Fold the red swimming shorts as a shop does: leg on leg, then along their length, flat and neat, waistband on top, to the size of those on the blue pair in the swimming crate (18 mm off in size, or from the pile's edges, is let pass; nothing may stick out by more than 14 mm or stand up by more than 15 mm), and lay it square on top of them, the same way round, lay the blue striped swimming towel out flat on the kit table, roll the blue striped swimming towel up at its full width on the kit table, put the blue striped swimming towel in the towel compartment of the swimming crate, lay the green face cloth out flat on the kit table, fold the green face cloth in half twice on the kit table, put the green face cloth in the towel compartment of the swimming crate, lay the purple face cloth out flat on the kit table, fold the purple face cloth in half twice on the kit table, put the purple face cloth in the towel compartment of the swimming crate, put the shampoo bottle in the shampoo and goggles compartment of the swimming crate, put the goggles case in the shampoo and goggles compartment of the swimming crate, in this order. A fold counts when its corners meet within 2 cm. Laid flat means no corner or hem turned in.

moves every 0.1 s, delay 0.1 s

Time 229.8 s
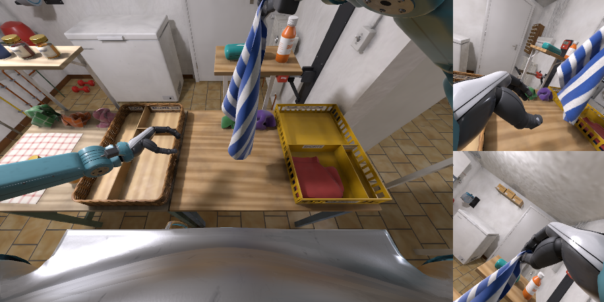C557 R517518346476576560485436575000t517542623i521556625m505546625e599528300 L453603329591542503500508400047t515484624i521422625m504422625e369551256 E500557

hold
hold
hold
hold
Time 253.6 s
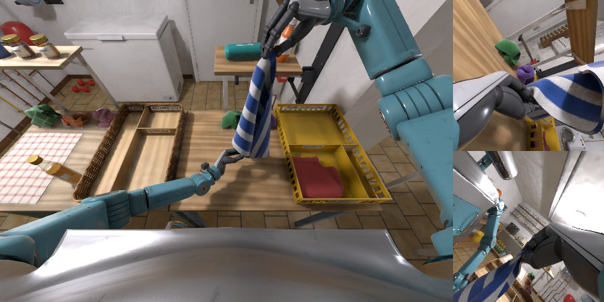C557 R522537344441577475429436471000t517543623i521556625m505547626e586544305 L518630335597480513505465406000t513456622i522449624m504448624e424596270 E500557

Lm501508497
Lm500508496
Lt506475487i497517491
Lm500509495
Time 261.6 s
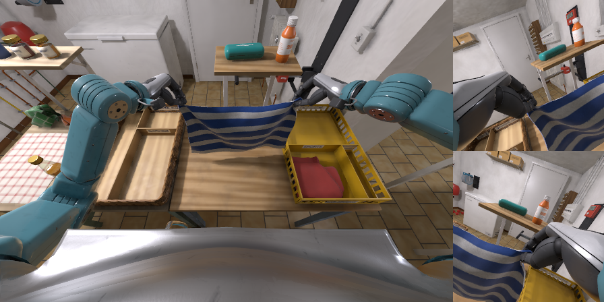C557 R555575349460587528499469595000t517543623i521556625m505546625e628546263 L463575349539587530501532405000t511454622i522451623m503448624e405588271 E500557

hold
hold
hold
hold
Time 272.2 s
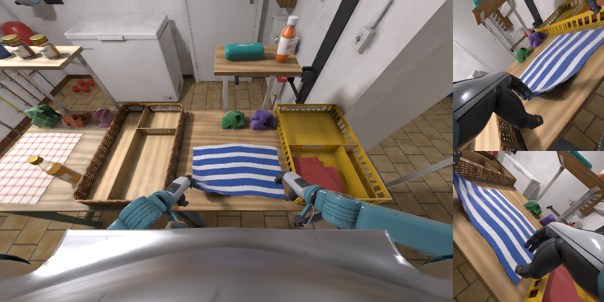C557 R551635298489599506474491596041t515519624i521575625m504575625e626567241 L463638293510599505476507403052t515486625i521418625m504420625e402594214 E500557

L494514487498500501500t500509500i500491499m500488499
L495513487498500500500t500504500i500496499m500494499
L495513487498500500500t500508500i500491500m501490499
L495514487498500501500i500494500m501494500
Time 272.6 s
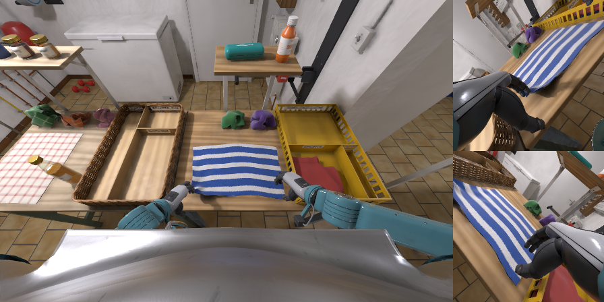C557 R551635298489599506474491596041t515519624i521575625m504575625e626567241 L461644287510600501476504403071t515494625i521409625m504408624e400591208 E500557

L495514487498500501500t500510499i500490499m501489499
L495514487t500505500i500495500m500494500
L494514487498501500500t500509500i500491499m500491500
L496510490t500510498i499490497m500489499
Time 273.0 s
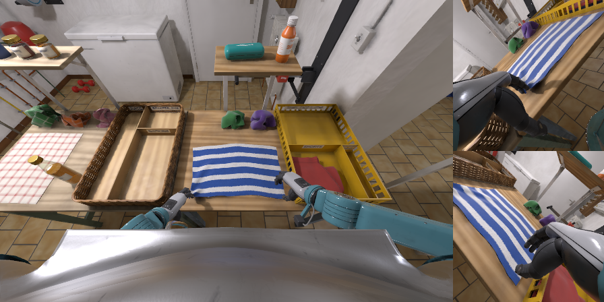C557 R551635298489599506474491596041t515519624i521575625m504575625e626567241 L459650282509600499476501403089t515503624i521399624m504397624e400589206 E500557

L498505495499500500500t500508499
Lm500495500
Lm500499501
Li501498499m500502501
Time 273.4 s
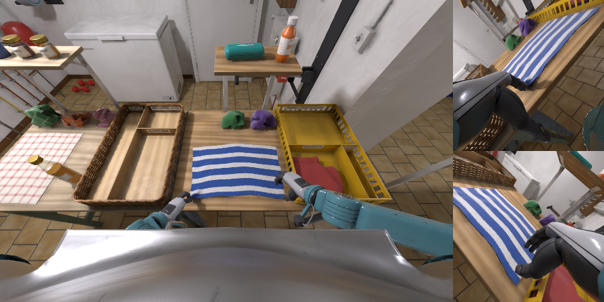C557 R551635298489599506474491596041t515519624i521575625m504575625e626567241 L458652279509600498475500403096t515512623i520393623m504386624e399588204 E500557

Li501500500m500506501
Li500501500m500508501
Li498500500m500517501
Li496498499m500546487
Li495497499m501558463
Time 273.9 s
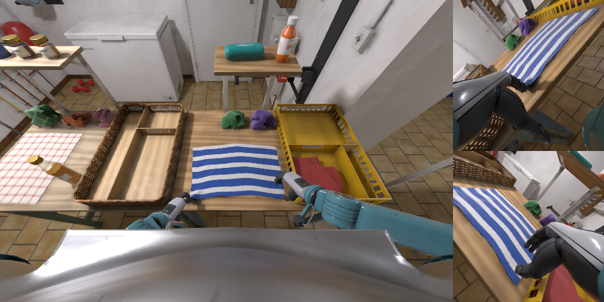C557 R551635298489599506474491596041t515519624i521575625m504575625e626567241 L458652279509600498475500403096t515512623i520397625m504397625e399588204 E500557

Lm502542455
Lm502518468
hold
Lm500502493
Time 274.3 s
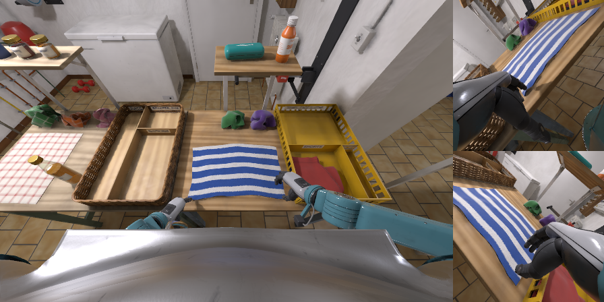C557 R551635298489599506474491596041t515519624i521575625m504575625e626567241 L458652279509600498475500403072t515512623i515394624m506455582e399588204 E500557

hold
hold
hold
hold
hold
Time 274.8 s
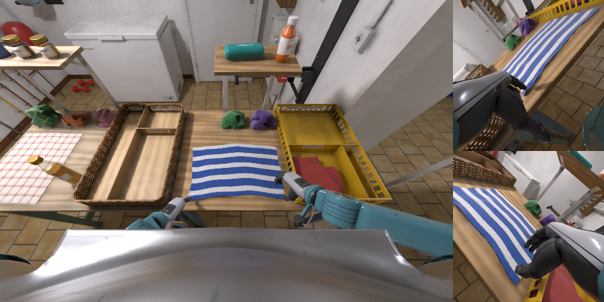C557 R551635298489599506474491596041t515519624i521575625m504575625e626567241 L458652279509600498475500403072t515512623i515394624m506457575e399588204 E500557

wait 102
R486498502500494499500 L500490501500502501500
R472496505500488499500 L500480503500505501500
R466495507500485498500 L500476505500506501500
R466496506500485498500e486516523 L501478507501506501500
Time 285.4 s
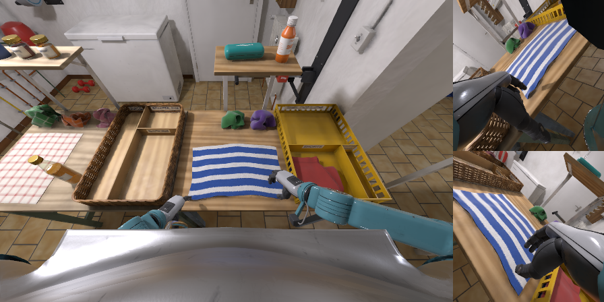C557 R543634299489599505463492593041t515519624i521575625m504575625e623570244 L458647280508600497471500404072t515512623i515394624m506457575e397587206 E500557

R466496505500485499500 L501480509501505501500
R467495506500485499500 L501482510500506501500
R467495507500485499500 L501485512500511501500
R467495506500485499500 L500487514501515500500
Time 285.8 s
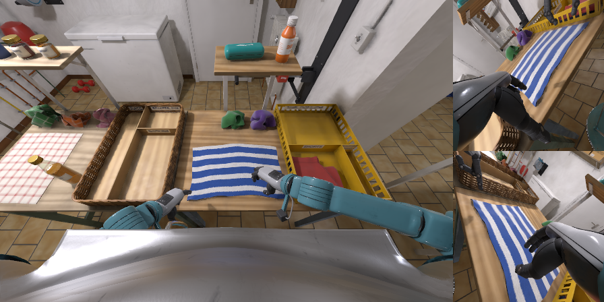C557 R529632302491600503444493582041t515519624i521575625m504575625e617577254 L458638284506600497462500407072t515512623i515394624m506457575e393586212 E500557

R467496506500485499500 L500488516501517500500
R466495506500486499500 L501489518501518500500
R466495506501486499500 L501489521500518501500
R467495506501485499500 L501489524500518501500
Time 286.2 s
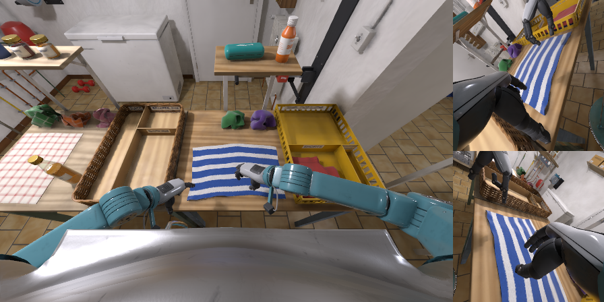C557 R515630304493600501427494568041t515519624i521575625m504575625e608581265 L458634291504600498440501420072t515512623i515394624m506457575e385583226 E500557

R467495506500485499500 L501489526501518500500
R467495506500485499500 L501490529501518500500
R467495506500485499500e473496530 L502491531501517500500
R466496506500486499500e472494529 L502491534500517500500
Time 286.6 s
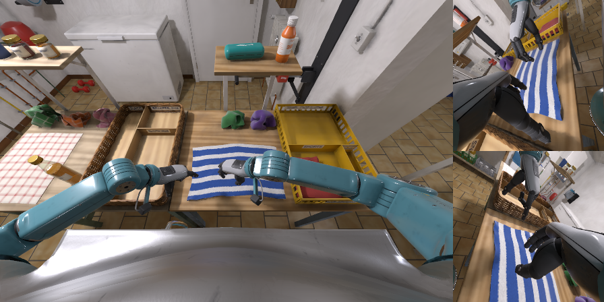C557 R501628306495600501414495550041t515519624i521575625m504575625e597583276 L458629302502600498421500439072t515512623i515394624m506457575e382580242 E500557

R467496506500486498500e470494526 L502491536500518500500
R467495506500485498500 L502492539501518500500
R467495506500485499500 L503494541501518500500
R466495506500486499500 L502494543501518501500
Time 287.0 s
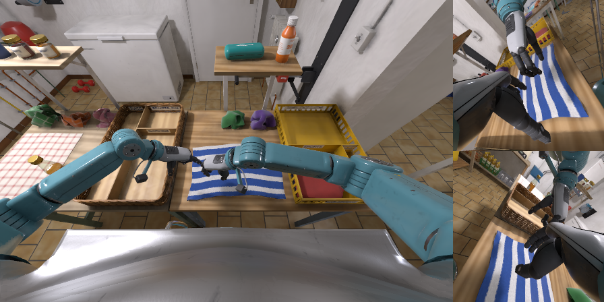C557 R487626309497600500405497531041t515519624i521575625m504575625e584580288 L459626318501600498408501461072t515512623i515394624m506457575e385579258 E500557

R467495506500486499500 L503495545501518501500
R467495506500485499500 L503496547501517500500
R467495506500485499500 L503497549501517500500
R468495505501486499500 L502498547502517501500
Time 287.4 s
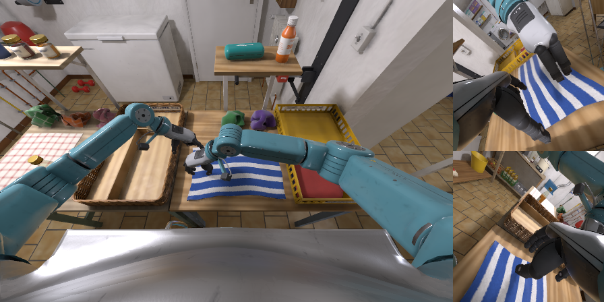C557 R472625311499600499400500509041t515519624i521575625m504575625e569576295 L460624338501600499401500486072t515512623i515394624m506457575e396578276 E500557

R480497503501492500500 L501499530502511501500
R493499501 L500500511
hold
R500500499500500500500
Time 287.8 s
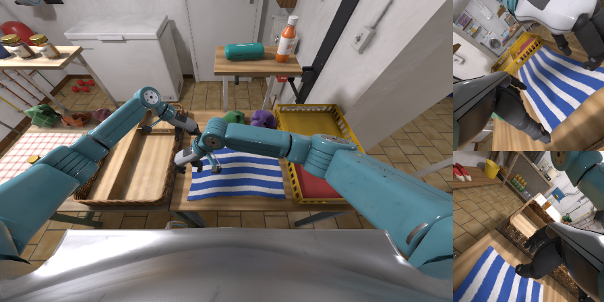C557 R465624312500600500400500499041t515519624i521575625m504575625e559573298 L461624348500600500400500499072t515512623i515394624m506457575e406574288 E500557

hold
hold
hold
hold
hold
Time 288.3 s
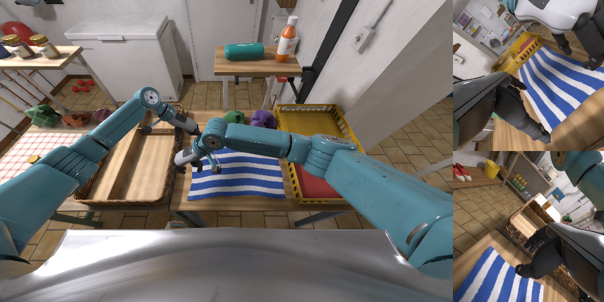C557 R465624312500600500400500499041t515519624i521575625m504575625e559573298 L461624348500600501400500499072t515512623i515394624m506457575e406574287 E500557

L499501501
hold
L500500500
Li502500500m500499509
Li504500500m499493529
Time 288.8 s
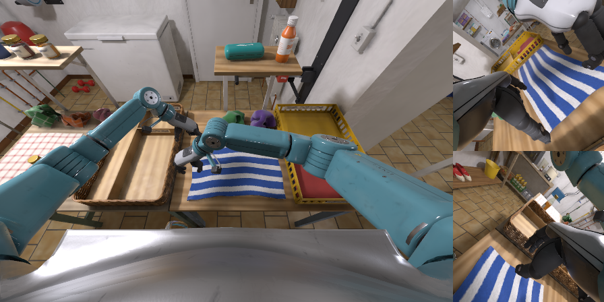C557 R466624312500600500400500499041t515519624i521575625m504575625e559573298 L460624348500600501400500499072t515512623i515394624m506457575e406574287 E500557

Li505500500m498466545
Lm498446538
Lm499451519
Lm500469504
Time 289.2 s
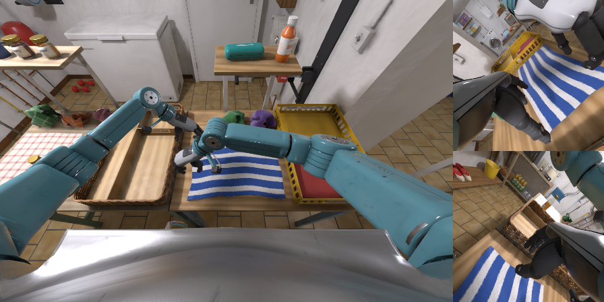C557 R466624312500600500400500499041t515519624i521575625m504575625e559573298 L460624348500600501400500499086t515512623i520395624m504426621e406574287 E500557

Lm501485500
hold
hold
hold
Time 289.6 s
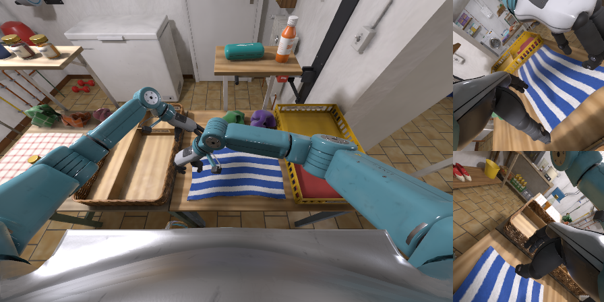C557 R466624312500600500400500499041t515519624i521575625m504575625e559573298 L460624348500600500400500499096t515512623i521394624m504394625e406574287 E500557

R500504501e500507499 L500504500e502507500
R500512501e499520497 L500512500499500500500e504518500
R500521500e499531495 L500521500e504527500
R500526500e499535495 L500527500e504530499
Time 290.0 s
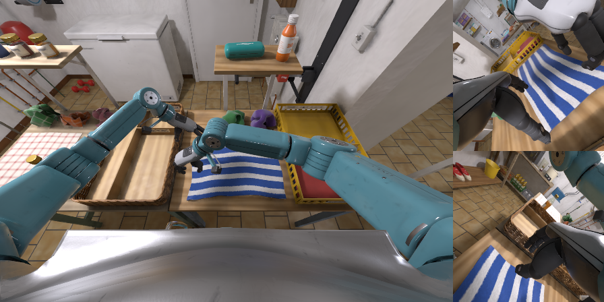C557 R466624312500600500400500499041t515519624i521575625m504575625e559575297 L460624348500600500400500499096t515512623i521394624m505393625e407576287 E500557

R500527500e498534495 L500528500e503530499
R500524500500500500500e499530497 L500524500e502528500
R500521499e499528499 L500521500e500526500
R500520500e499528499 L501520500e500526500
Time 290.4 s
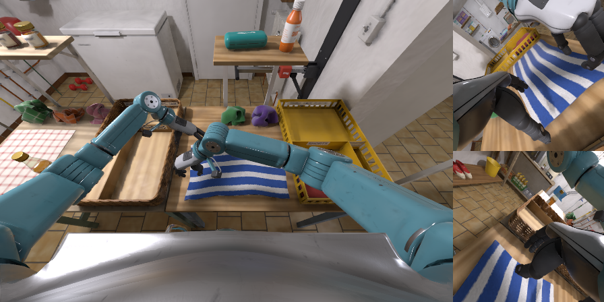C557 R466626309500600500400500499041t515519624i521575625m504575625e558580293 L460626345500600499400500499096t515512623i521394624m505393625e408579284 E500557

R500517500e499528499 L500516500e499525501
R500509500e499522500 L500508500e498519501
Re499510500 Le499509500
hold
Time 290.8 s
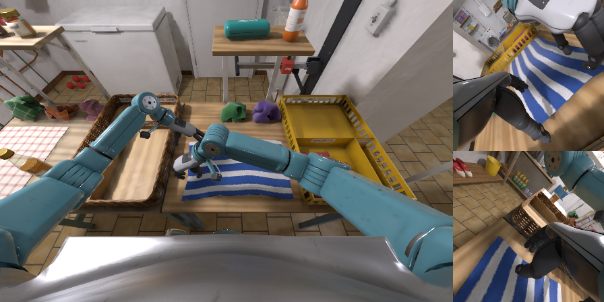C557 R466624307500600500400500499041t515519624i521575625m504575625e558582290 L460624343500600500400500499096t515512623i521394624m505393625e408580282 E500557

hold
hold
hold
hold
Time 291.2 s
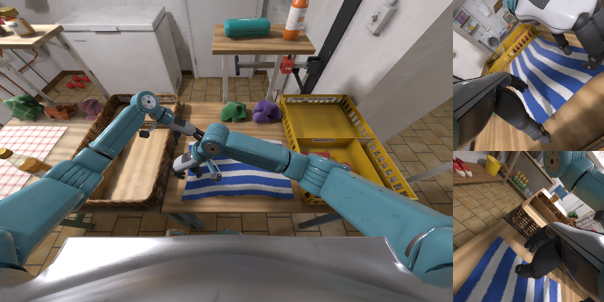C557 R466623307500600500400500499041t515519624i521575625m504575625e558582290 L460623343500600500400500499096t515512623i521394624m505393625e408580282 E500557

hold
hold
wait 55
R499507499500500499500 L501507498t500493502i500507502m500505500
R497513498 L501513496501500499500t500490502i500510502m500508500
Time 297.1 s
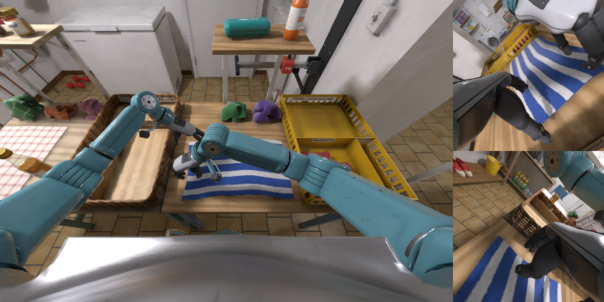C557 R466624307500600500400500499041t515519624i521575625m504575625e558582290 L460624343500600500400500499096t515512623i521395624m505394625e408580282 E500557

R496516497500500498500 L501516495t500491501m500512500
R497514497500500498500m500501500 L501514497500500498500t500492500i500508500m500512500
R498513498500500498500 L501514497t500490500i500510500m500512500
R498512499501500498500 L501512498500500499500t500489500i501511500m500512500
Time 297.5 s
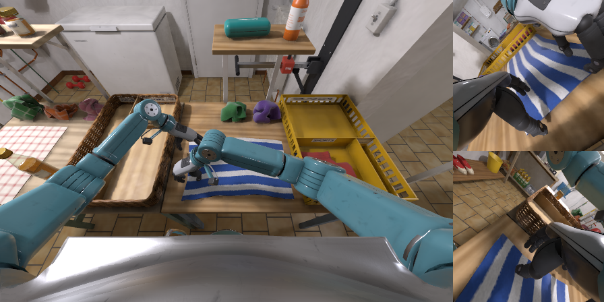C557 R465630306503600500400503499041t515519624i521575625m504575625e556584288 L461630341502600500400502499078t515500624i521407626m505408625e409583279 E500557

R498511499501500498500 L500510498501500499500t500488500i501511500m500512500
R498509499500499498500 L500509498t500489500i500511500m499510500
R499509499 L500509499500500499500t500491500i500505500m499505500
R500508500500500499500 L500508500t500497500i500504500m500503500
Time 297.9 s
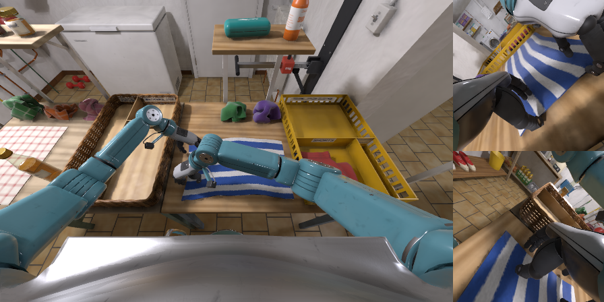C557 R464634305506600500400506498042t515519624i521575625m504576625e554584288 L461634340503600501400503499050t515486625i521421626m504422625e409584278 E500557

R501506500 L500506500t500498500
R500504500t500502500i500498500m500497500 L500504500t500498500i500504500m500502500
R501503500t501505500i500497500m500499500 L501503500t500499500i500503500m500502500
R503502500t501511498i500494499m500497499 L502503500500500500500t500495500i500506500m500505500
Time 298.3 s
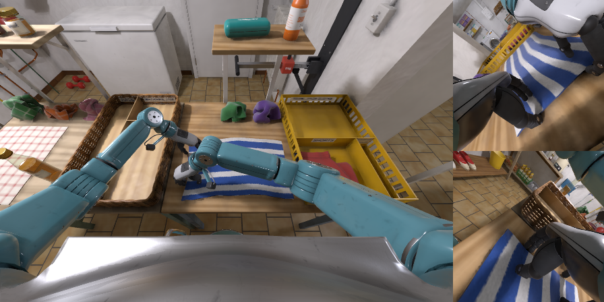C557 R464636305506600500400506499039t515520624i521574625m504574625e553585287 L462636340504600500400504499045t515484625i521424626m504424625e410585278 E500557

R504502500t501516497i500489498m500495499 L503503500m500505500
R504502500t501515497m500495499 L503503500500500499500i500506500m500505500
R503501500500500499500i500493499m500495500 L503503500t500494500m500504500
R503501500t501507498i500495499m500496499 L503503500i500506500m500505500
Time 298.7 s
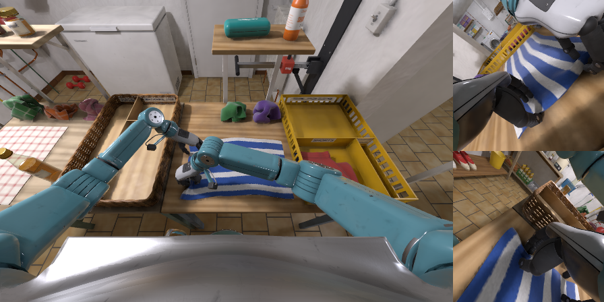C557 R465637305507600500400507499017t516534622i521564624m504570624e554585287 L462636340505600501400505499037t515482625i521429626m504429625e410585278 E500557

R503500501t501505499i500496500m500496500 L503503500500500499500t500494500
R503500501t500505499i500496500m500496500 L503503500t500493499i500506499m500505500
R502500501500500499500i500496499 L503503499500500498500t500493499m500504500
R502501500t500505499i499495499m500496500 L503503499t500493499i500505500m500505500
